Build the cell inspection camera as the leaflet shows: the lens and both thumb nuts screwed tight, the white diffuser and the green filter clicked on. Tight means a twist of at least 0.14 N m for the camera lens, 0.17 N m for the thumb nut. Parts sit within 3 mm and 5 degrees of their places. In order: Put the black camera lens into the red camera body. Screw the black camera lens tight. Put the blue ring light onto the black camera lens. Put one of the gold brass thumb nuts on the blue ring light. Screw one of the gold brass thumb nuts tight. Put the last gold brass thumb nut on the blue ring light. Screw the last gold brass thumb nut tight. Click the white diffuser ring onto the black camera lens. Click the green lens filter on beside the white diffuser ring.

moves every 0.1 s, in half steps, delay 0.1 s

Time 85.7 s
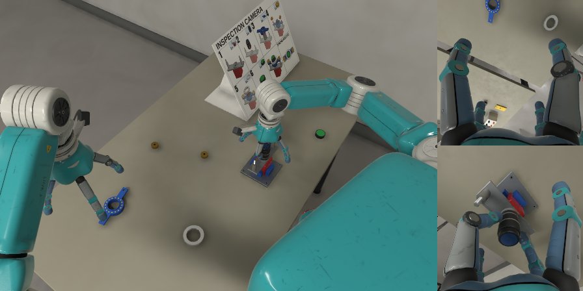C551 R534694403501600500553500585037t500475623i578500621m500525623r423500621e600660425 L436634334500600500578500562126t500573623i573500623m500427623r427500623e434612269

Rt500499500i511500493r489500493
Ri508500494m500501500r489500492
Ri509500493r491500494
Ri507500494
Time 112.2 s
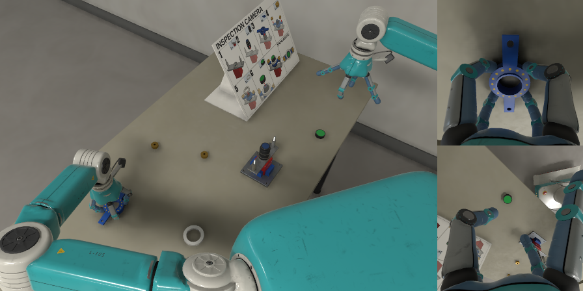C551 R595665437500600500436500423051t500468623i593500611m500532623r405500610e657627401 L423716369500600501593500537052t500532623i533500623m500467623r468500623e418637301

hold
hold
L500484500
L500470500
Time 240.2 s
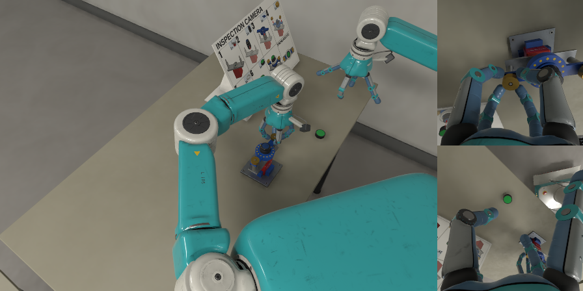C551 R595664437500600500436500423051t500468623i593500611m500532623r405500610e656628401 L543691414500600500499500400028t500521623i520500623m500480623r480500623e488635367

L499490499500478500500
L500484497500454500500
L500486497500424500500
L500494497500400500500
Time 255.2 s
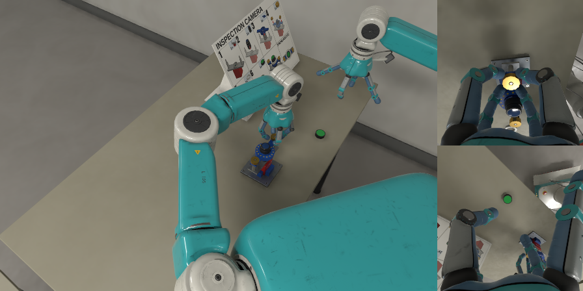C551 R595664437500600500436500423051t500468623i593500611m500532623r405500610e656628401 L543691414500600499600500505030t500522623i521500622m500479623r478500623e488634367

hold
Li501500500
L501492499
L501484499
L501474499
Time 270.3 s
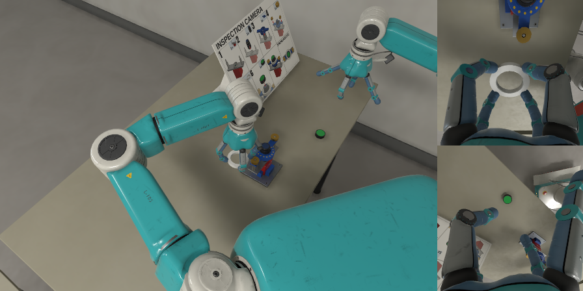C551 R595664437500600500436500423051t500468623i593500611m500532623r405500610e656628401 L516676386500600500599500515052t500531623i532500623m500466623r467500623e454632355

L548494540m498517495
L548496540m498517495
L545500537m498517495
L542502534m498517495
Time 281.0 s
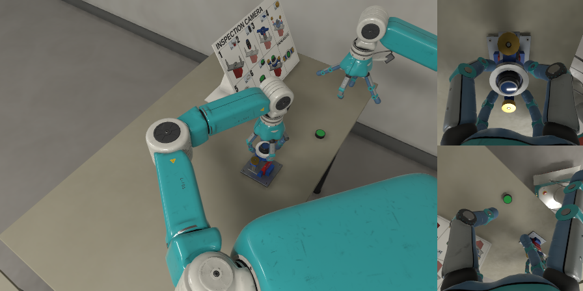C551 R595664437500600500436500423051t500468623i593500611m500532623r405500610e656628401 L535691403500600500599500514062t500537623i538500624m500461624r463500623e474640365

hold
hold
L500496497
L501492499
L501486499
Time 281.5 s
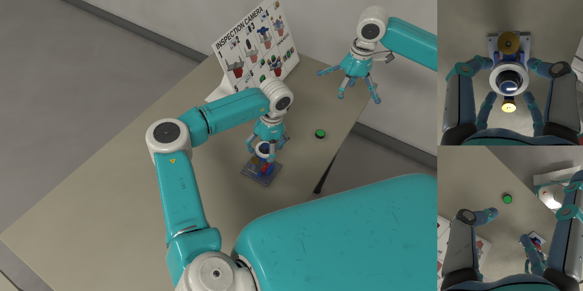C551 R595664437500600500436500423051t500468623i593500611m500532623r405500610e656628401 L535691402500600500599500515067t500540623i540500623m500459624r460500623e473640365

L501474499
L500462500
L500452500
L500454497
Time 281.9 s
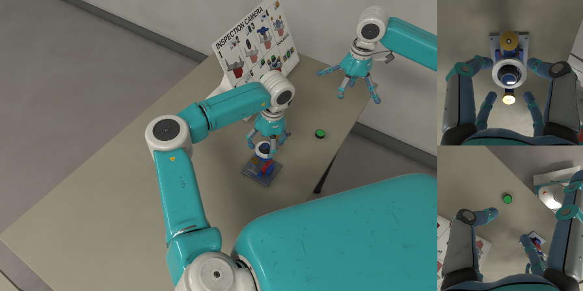C551 R595664437500600500436500423051t500468623i593500611m500532623r405500610e656628401 L535684403500600500599500515067t500540623i540500623m500459624r460500623e474636365

L501472496
hold
L501498499
hold
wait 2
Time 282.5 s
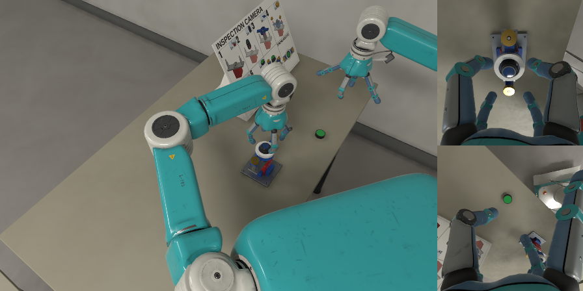C551 R595664437500600500436500423051t500468623i593500611m500532623r405500610e656628401 L535681403500600500599500515067t500540623i540500623m500459624r460500623e474634365

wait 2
Rt500499500i503500497m500501500
Rt500491502i498500501m500509502r503500502
Rt500476504i490500507m500523503r511500508
Rt500469502i484500510m500534501r518500512
Rt500471498i484500508m500533498r517500509
Rt500480496i490500504r511500504
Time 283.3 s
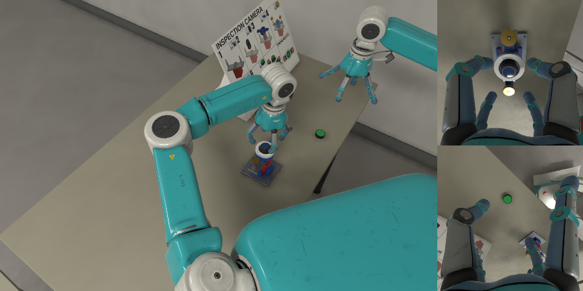C551 R595664437500600500436500423102t500443627i579500621m500557627r420500621e656628401 L535681403500600500599500514067t500540623i540500623m500459624r460500623e474634365

Rt500489497
Rr500500499
hold
hold
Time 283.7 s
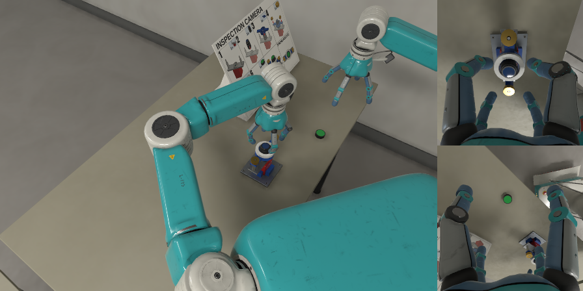C551 R595664437500600500436500423127t500428623i571500624m500572624r428500623e656628401 L535681403500600500599500514067t500540623i540500623m500459624r460500623e474634365

R499504499t500508500i494500500m500493500r507500500 L500486497
R497510497t500513500i489500500m500488500r512500500 L496472496
R494516498i489500500 L493460496
R494520498t500509500i490500499m500491499r510500499 L488456492
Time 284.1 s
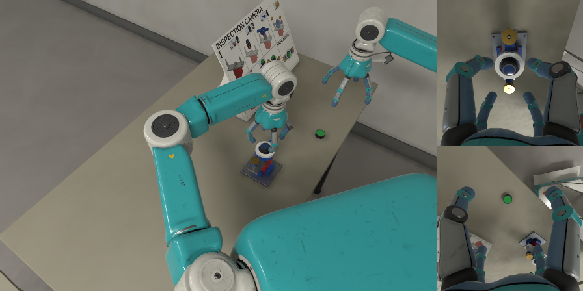C551 R595666437500600500436500424114t500437624i564500624m500564624r436500624e656629402 L535677402500600500599500515067t500540623i540500623m500459624r460500623e473632364

R493522499500498500500t500506500i490500499m500491499r510500499 L474460487
R492524501t500505500i490500500m500490500r511500500 L459466483
R490528502t500505500i488500500m500489500r512500500 L448474481
R492530501t500506500i488500500m500488500r513500500 L439480481
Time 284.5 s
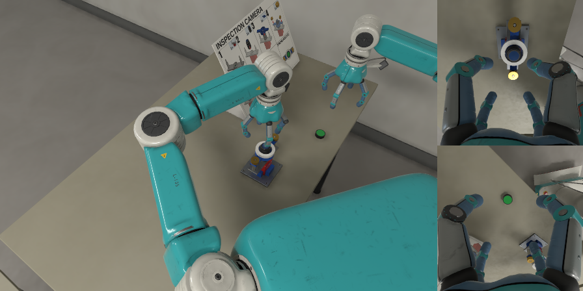C551 R593672437500600500436500423095t500445623i552500623m500553623r448500623e655632402 L528669400500600500599500514067t500540623i540500623m500459624r460500623e466628361

R492532501t500507500i488500500m500489500r512500500 L436486478
R490534499t500508500i488500500m500488500r512500500 L433488476e441480464
R490534499500498500500t500508500i488500500m500488500r512500500 L432490474
R492534501t500508500i489500500m500488500r510500500 L431490476
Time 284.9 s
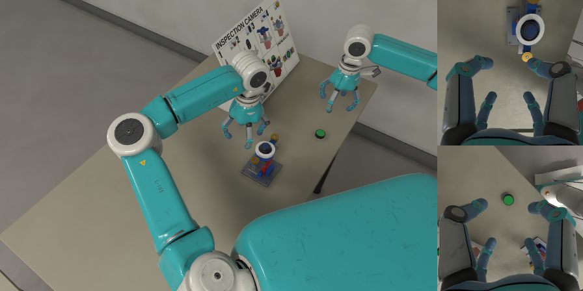C551 R591680438500600500436500423074t500453623i539500623m500540624r461500623e654636403 L514667396500600500599500514067t500540623i540500623m500459624r460500623e453625354

R492536501t500511500i495500500m500494500r505500500 L429492475
R490538499t500512500i496500500m500495500r504500500 L426492475
R493538499t500501499i497500499m500497499r503500499 L426494472
R496536499501498499500t500505498i490500497m500489497r511500497 L428496473
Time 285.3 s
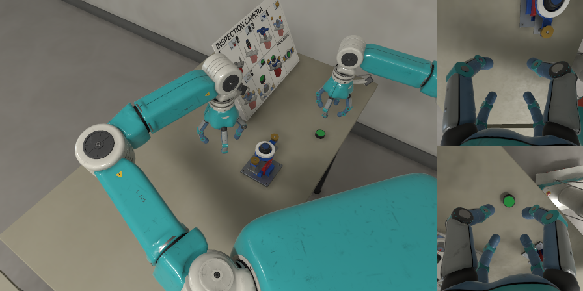C551 R589688438500600500437500422053t500466624i531500623m500531623r469500623e652641404 L498666391500600500599500515067t500540623i540500623m500459624r460500623e441626344

R499536499t500502500i498500500m500498500r501500500 L432496477
R499538499t500509499i493500498m500492498r507500498 L435494477
R501534499t500512497i488500496m500488496r511500496 L436494478e466494451
R501532499t500500501i502500500m500502500r498500500e501510499 L438494480
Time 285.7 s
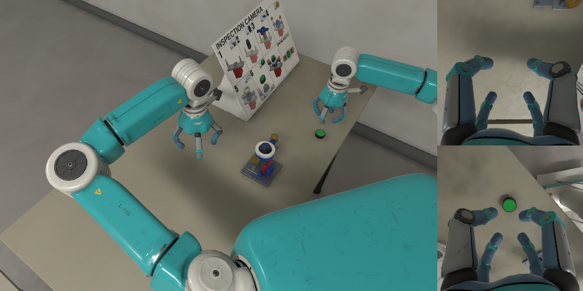C551 R588697438501600500438500422041t500470622i525500622m500524622r475500622e652645404 L483665386500600500599500514067t500540623i540500623m500459624r460500623e432626333

R501530499501498501500t500498501i507500502m500508502r493500502 L441494480
R499526499 L445494481
R500528497i506500502 L449498482
R501522499 L455496484
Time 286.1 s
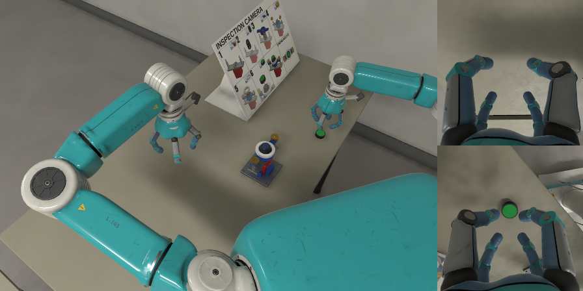C551 R588704438500600500438500421045t500471623i528500623m500528623r472500622e652647404 L470665382500600500599500514067t500540623i540500623m500459624r460500623e427625324

R501516499 L464494487
R501512499 L471492488
R501506499 L483494493
R501500499
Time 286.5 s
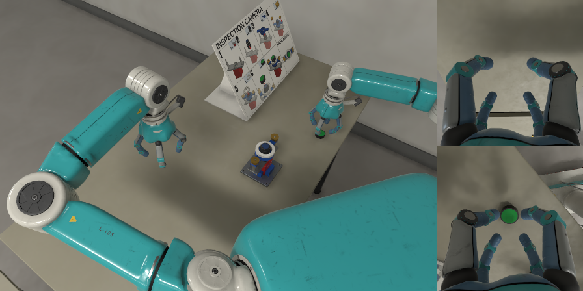C551 R588708438500600500438500421046t500471623i529500623m500530623r471500623e652649403 L463664380500600500599500514067t500540623i540500623m500459624r460500623e425625319

hold
hold
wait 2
R500504500t500501500i496500499m500497499r502500500
R500514500t500506498i490500497m500490497r509500498
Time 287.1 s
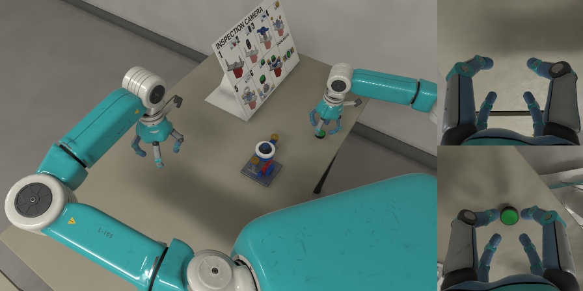C551 R588709438500600501438500421046t500471623i529500623m500529623r471500623e652650403 L463665380500600500599500514067t500540623i540500623m500459624r460500623e425625319

R500520500t500502499i496500499m500496499r503500499
R501520501t500507498i490500497m500491497r509500497
R501518499t500498502i504500502m500504502r497500502
R500514497r496500502
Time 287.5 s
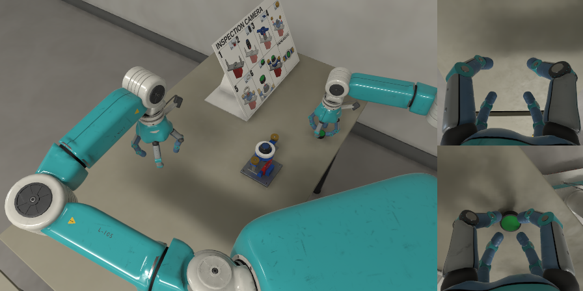C551 R588714439500600500438500421033t500476622i521500621m500522621r478500621e651652403 L463665380500600500599500514067t500540623i540500623m500459624r460500623e425625319

R500510497i507500502
R500506497
R501502499
hold
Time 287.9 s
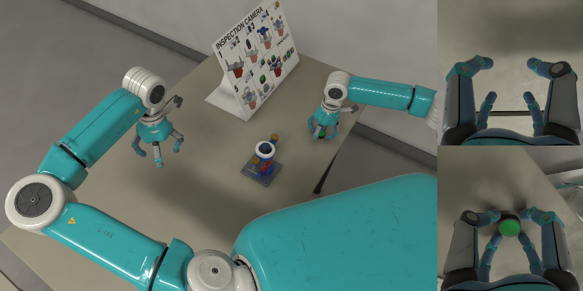C551 R588716438500600500438500421042t500473624i527500623m500527623r473500623e651653403 L463665380500600500599500514067t500540623i540500623m500459624r460500623e425625319

hold
Rt500505500i496500500m500496500r504500500
Rt500506500i495500500m500495500r505500500
Rt500506500i495500500m500495500r505500500
Rt500506500i495500500m500495500r505500500
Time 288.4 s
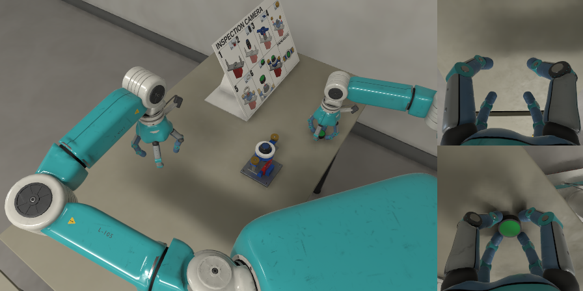C551 R588716438500600500438500421033t500478624i524500623m500524623r476500623e651653403 L463665380500600500599500514067t500540623i540500623m500459624r460500623e425625319

Rt500506500i495500500m500495500r505500500
Rt500501500i495500500m500499500r506500500
Rt500505498i495500498m500494498r506500498
Rt500510495i488500494m500486494r513500494
Rt500515492i481500489m500479489r520500489
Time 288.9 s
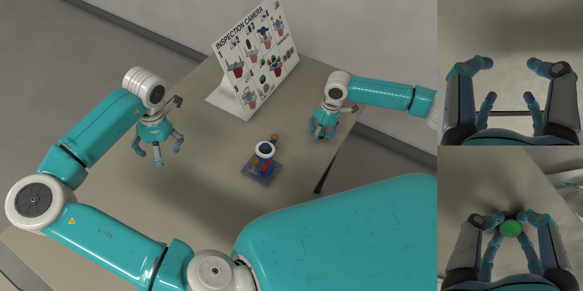C551 R588716439500600501438500421030t500480624i522500624m500523624r479500624e651653403 L463665380500600500599500514067t500540623i540500623m500459624r460500623e425625319

Rt500515492i480500490m500479489r520500489
hold
R499494499i481500491m500480490r519500490
R499484499
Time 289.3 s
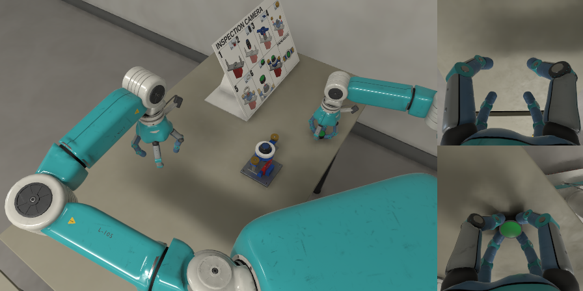C551 R588716438500600501438500421028t500481623i521500622m500522623r480500623e651653403 L463665380500600500599500514067t500540623i540500623m500459624r460500623e425625319

R501474499
R501464499
R500460497
R500456497
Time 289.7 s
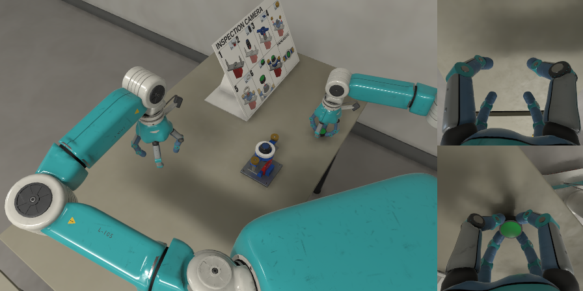C551 R588711438500600501438501421028t500481623i521500622m500522623r480500623e652650403 L463664380500600500599500514067t500540623i540500623m500459624r460500623e425625319

R500454497
R498450496
R495448493
R487446491
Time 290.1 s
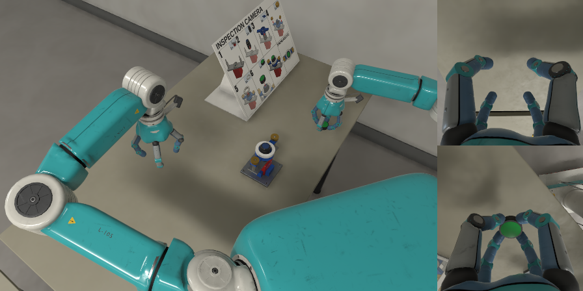C551 R588702438500600501438500421028t500481623i521500622m500522623r480500623e652646404 L463665380500600500599500514067t500540623i540500623m500459624r460500623e425625319

R481446488
R473448482
R467450476e478472507
R463454472
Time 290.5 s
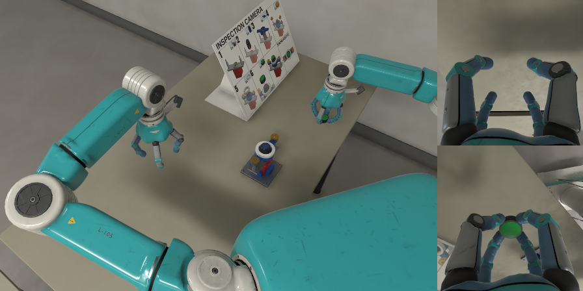C551 R583691435500600501438500421028t500481623i521500622m500522623r480500623e648641405 L463665380500600500599500514067t500540623i540500623m500459624r460500623e425625320

R458458469
R454460467
R451466465
R448470462
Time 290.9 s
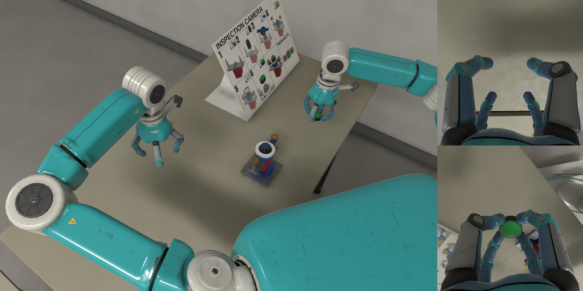C551 R574683429500600501438501421028t500481623i521500622m500522623r480500623e641637407 L463664380500600500599500514067t500540623i540500623m500459624r460500623e425625319

R448472462
R448474462
R448478465
R450482463
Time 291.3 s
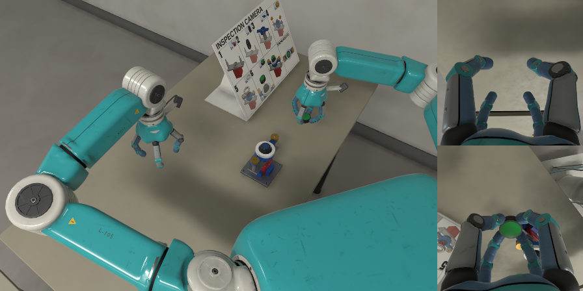C551 R562678421500600501438501421028t500481623i520500622m500522623r480500623e631635407 L463664380500600500599500514067t500540623i540500623m500459624r460500623e425625320

R449484461
R449486461
R450490463
R451494465e454488494
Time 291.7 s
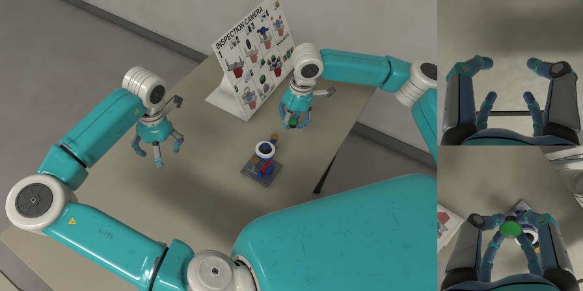C551 R551675413500600501438501421028t500481623i520500622m500522623r480500623e621634407 L463665380500600500599500514067t500540623i540500623m500459624r460500623e425625320

R453498466
R456498469
R460506470
R464510474
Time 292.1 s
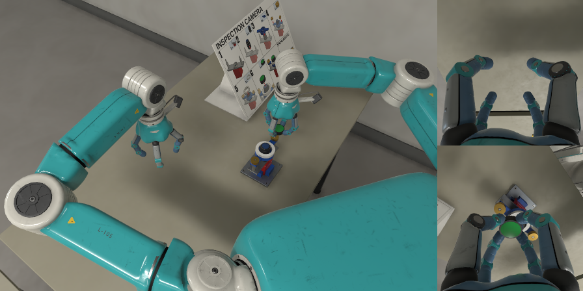C551 R541676407500600501438500421028t500481623i520500622m500522623r480500623e612633406 L463665380500600500599500514067t500540623i540500623m500459624r460500623e425625319

R469516478
R479522484
R490526491
R497526495
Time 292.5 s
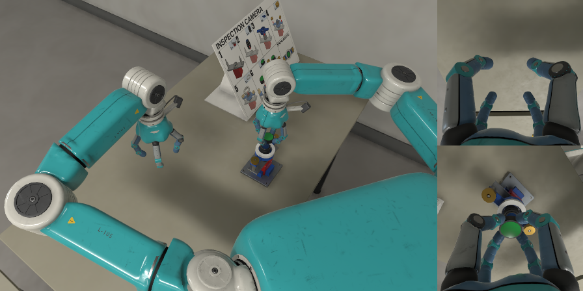C551 R535681403500600501438501421028t500481623i520500622m500522623r480500623e607636405 L463665380500600500599500514067t500540623i540500623m500459624r460500623e425625319

R500522497
R500510500
R500500500
hold
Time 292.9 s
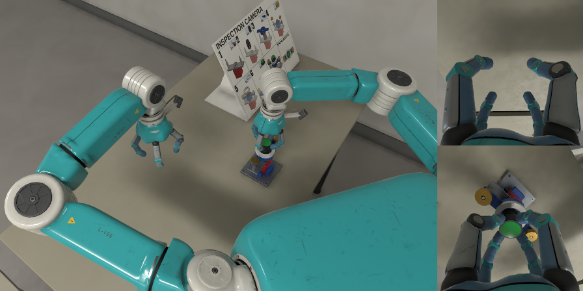C551 R535685403500600501438500421028t500481623i520500622m500522623r480500623e607638405 L463665380500600500599500514067t500540623i540500623m500459624r460500623e425625319

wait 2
R500498497
R500500497
R500502497
R501502499
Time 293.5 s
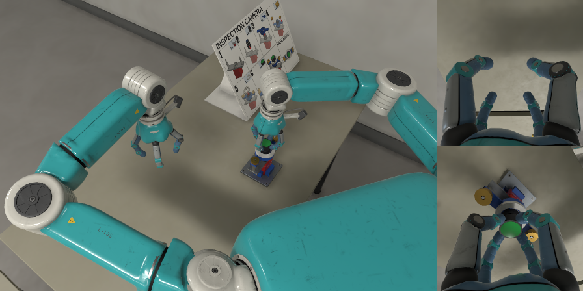C551 R535686403500600501438500421028t500481623i520500622m500522623r480500623e607638405 L463665380500600500599500514067t500540623i540500623m500459624r460500623e425625319

R501502499
R501500499
R500500497
R500500497
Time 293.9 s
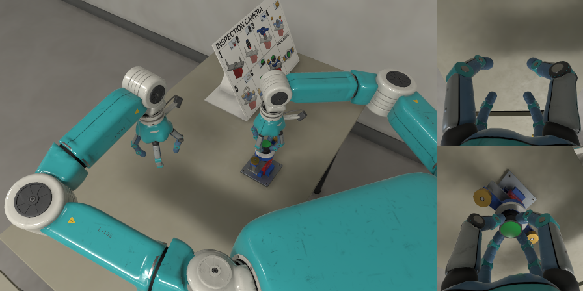C551 R535687403500600501438500421028t500481623i521500622m500522623r480500623e607639405 L463665380500600500599500514067t500540623i540500623m500459624r460500623e425625319

R500500497
R500500497
R501500499
R501500499
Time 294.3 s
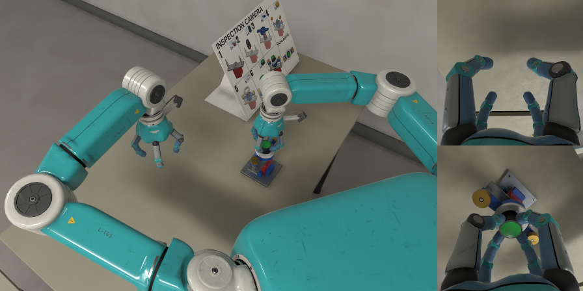C551 R535687403500600501438500421028t500481623i520500622m500522623r480500623e607639405 L463665380500600500599500514067t500540623i540500623m500459624r460500623e425625319

Rt500514493i482501491r520501489
R500498497i482501491r520501489
R500500497i482501492r519501490
Ri482501491r519501490
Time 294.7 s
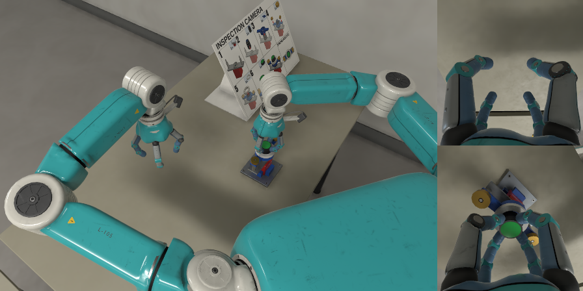C551 R535688403500600501438500421028t500481623i521500622m500522623r480500623e607639405 L463665380500600500599500514067t500540623i540500623m500459624r460500623e425625319

R501500499
hold
R500502497
hold
R501496499i481501491r519501490
Ri482501491m501481491r519501490
R500498497
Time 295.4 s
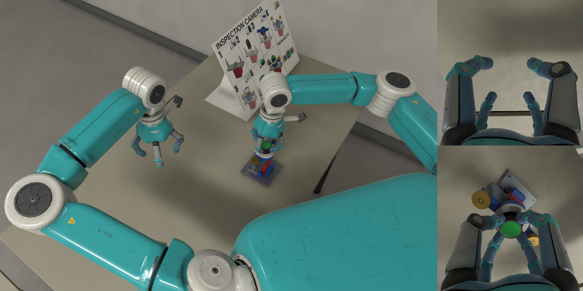C551 R535688403500600501438500421028t500481623i521500622m500521623r480500622e607640405 L463665380500600500599500514067t500540623i540500623m500459624r460500623e425625319

hold
hold
hold
hold
hold
R501500496
hold
hold
hold
hold
hold
hold
hold
hold
R500498497
hold
hold
R501496499
Ri482501491m501481491r519501491
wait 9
R501494499
hold
hold
hold
Ri482501491m501480490r519501490
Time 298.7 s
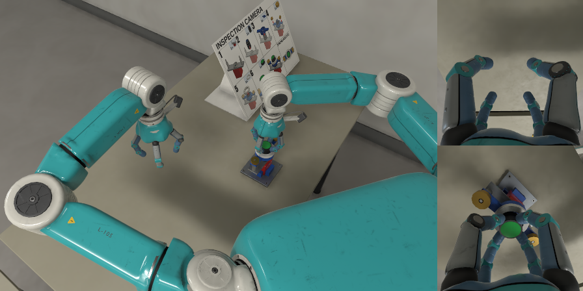C551 R535688403500600501438500421028t500481623i520500622m500522623r480500622e607640405 L463664380500600500599500514067t500540623i540500623m500459624r460500623e425625319

Ri482501491m501480490r519501490
Ri482501491m501480491r519501490
Ri482501491m501480491r519501491
Ri482501491m501480491r519501491
Ri482501491m501480490r519501490
Ri482501491m501480490r519501490
Ri482501491m501480490r519501490
R500496497i482501491m501480490r519501490
R500498497i482501491m501480490r519501490
Ri482501491m501480490r519501490
R500496497499502499500i482501491m501480491r519501491
Ri482501491m501480491r519501491
R500498497500504500500i482501491m501480491r519501491
Ri482501491m501480490r519501491
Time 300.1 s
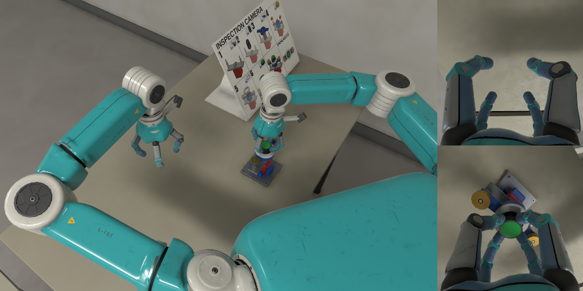C551 R535688403500600500437500422028t500481623i521500622m500522623r480500622e607640405 L463665380500600500599500514067t500540623i540500623m500459624r460500623e425625319

R501498499500504500500i482501491m501480490r519501491
R500498497i482501491m501480491r519501491
R500496497500504500500i482501491m501480491r519501491
R500496497500504500500i482501491m501480491r519501491
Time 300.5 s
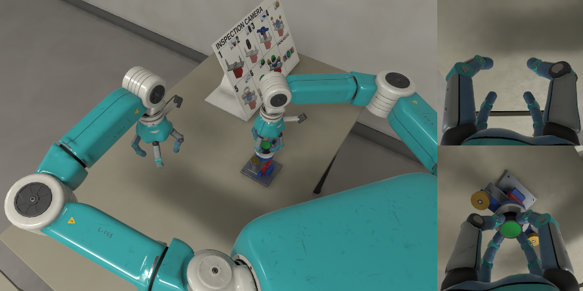C551 R535688403500600500436500424028t500481623i520500622m500521623r480500622e607640405 L463665380500600500599500514067t500540623i540500623m500459624r460500623e425625319

R500496497500504500500i482501491m501480491r519501491
Ri482501491m501480490r519501491
R500496497500504500500i482501491m501480490r519501491
Ri482501491m501480490r519501491
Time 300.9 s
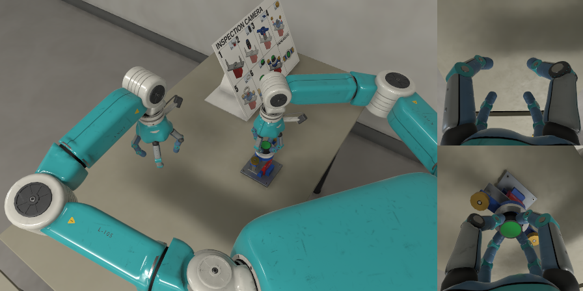C551 R535688403500600500434500425028t500481623i520500622m500521623r480500622e607640405 L463665380500600500599500514067t500540623i540500623m500459624r460500623e425625319

R501496499500504500500i482501491m501480490r519501491
Ri482501491m501480490r519501491
R499498499500504500500i482501491m501480490r519501491
Ri482501491m501480490r519501491
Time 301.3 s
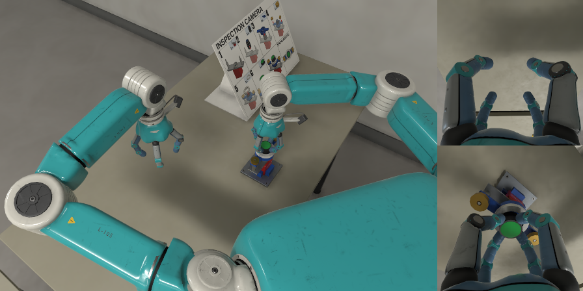C551 R535688403500600500432500427028t500481623i520500622m500521623r480500623e607640405 L463664380500600500599500514067t500540623i540500623m500459624r460500623e425625319

Ri482501491m501480490r519501491
Ri482501491m501480490r519501491
Ri482501491m501480490r519501491
Ri482501491m501480490r519501491
R501496499500506500500i482501491m501480490r519501491
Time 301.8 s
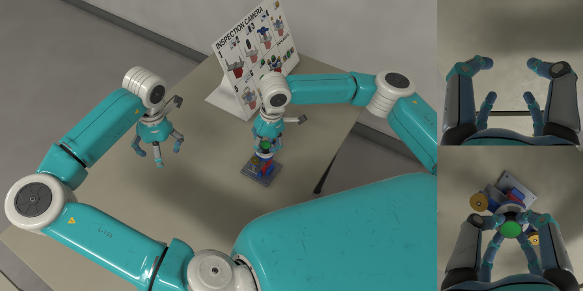C551 R535688403500600500431500427028t500481623i520500622m500521623r480500622e607640405 L463665380500600500599500514067t500540623i540500623m500459624r460500623e425625319

R500496497500512500500i482501491m501480490r519501491
R500496497500516500500i482501491m501480490r519501491
R500496497500518500500i482501491m501480490r519501491
R500496497500518500500i482501491m501480490r519501491
